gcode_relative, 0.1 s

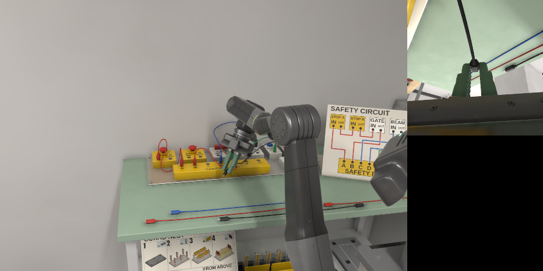R 556 114 946, -25 43 -87, -72 -68 -13, 13. Base. Camera -498 411 1575, 89 -17 -41, -18 -98 2

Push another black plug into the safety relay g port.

G91 G1 X4.2 Y-12.1 Z8.1 A-1.8 B-3.2 C1.8 S0.0
